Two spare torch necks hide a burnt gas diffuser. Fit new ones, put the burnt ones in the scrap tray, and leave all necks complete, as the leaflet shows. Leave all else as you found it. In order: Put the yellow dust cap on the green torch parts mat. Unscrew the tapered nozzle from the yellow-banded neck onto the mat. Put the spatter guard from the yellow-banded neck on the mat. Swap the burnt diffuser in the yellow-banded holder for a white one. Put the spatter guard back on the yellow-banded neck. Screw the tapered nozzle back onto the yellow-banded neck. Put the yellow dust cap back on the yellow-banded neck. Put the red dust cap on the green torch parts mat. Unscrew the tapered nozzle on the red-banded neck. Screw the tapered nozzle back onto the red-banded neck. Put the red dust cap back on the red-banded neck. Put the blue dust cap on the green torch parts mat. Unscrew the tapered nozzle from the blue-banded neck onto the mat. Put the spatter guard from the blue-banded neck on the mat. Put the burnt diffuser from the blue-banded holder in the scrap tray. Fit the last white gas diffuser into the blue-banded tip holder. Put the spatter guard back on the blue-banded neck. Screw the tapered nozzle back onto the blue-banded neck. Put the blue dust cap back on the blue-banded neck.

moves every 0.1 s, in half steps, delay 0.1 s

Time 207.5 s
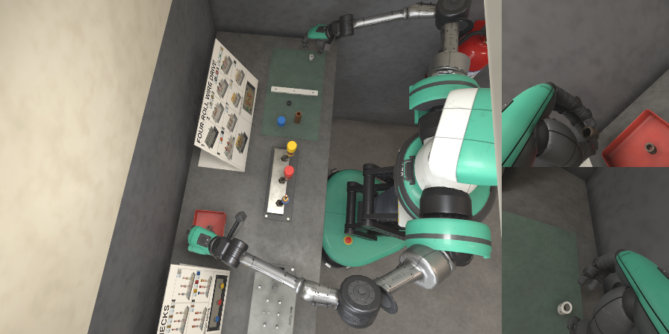C573 R556802474499600500419500559042t515518624i524575625m506576625r490540566l479539560e653721446 L451773277481598507592521466010t514467624i523441625m506443625r490458556l478459551e558710233

R497494501502500501500e508520495 L500526500e496526494
R501498498e508524495 L502536501e496532494
Re509526493 L500536500e494534493
Re509526493 L498534499500500500500e495534492
Re507532492 L501544498e493540491
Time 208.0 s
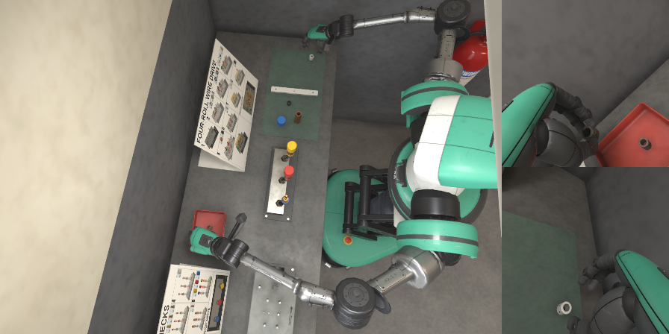C573 R556801474499600501419499559042t515518624i524575625m506576625r490540566l479539560e655726445 L451782277481598507592521466010t514467624i523441625m506443625r490458556l478459551e557717231

Re507532492 L500540500e493540491
Re505530491 L502546501e493540491
Re505530491 L500544500e493540491
Re504532491 L500544500e492540493
Re504534491 L500542500e493540491
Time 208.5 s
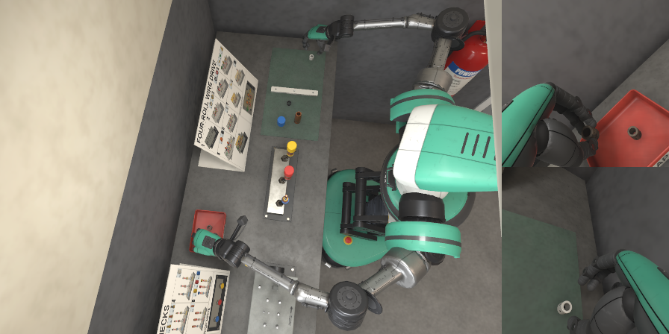C573 R556801474499600501419499559042t515518624i524575625m506576625r490540566l479539560e657736442 L451795277481598507592520466010t514467624i523441625m506443625r490458556l478459551e555730228

Re502534490 L500542500e495540492
Re502536490 L500538500e495538490
R500500500e502536490 L502534501e495538490
R500500500e500536489 L500530500e495536490
Re499530491 L500526500t502482494e497532490
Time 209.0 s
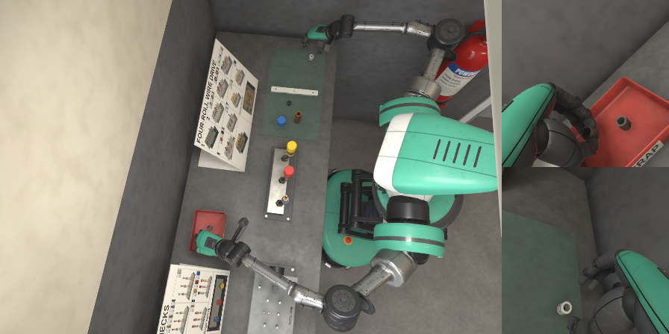C573 R556801474499600501419499559042t515518624i524575625m506576625r490540566l479539560e658745439 L451805277481598507592520466010t514467624i523441625m506443625r490458556l478459551e554740225

Re498526493 L503524499e497526492
R500498500e498518495 L502514501e498518495
R502504501 L503514499
Re498510499 L500506500e499510497
hold
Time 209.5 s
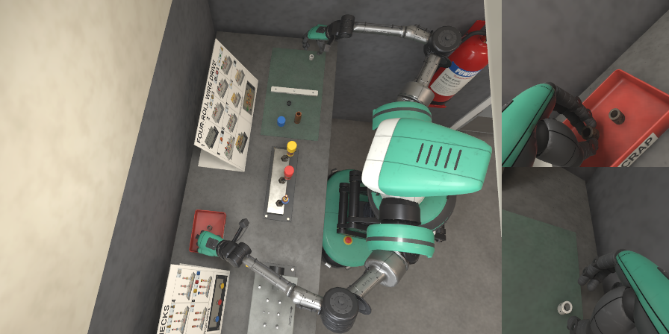C573 R556801474499600501419499559042t515518624i524575625m506576625r490540566l479539560e658749438 L451809277481598507592520466010t515467624i523441625m506443625r490458556l478459551e553744224

hold
L500498500
hold
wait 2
R500506500 L499504502499500497500
R500512500 L497508501498500495500
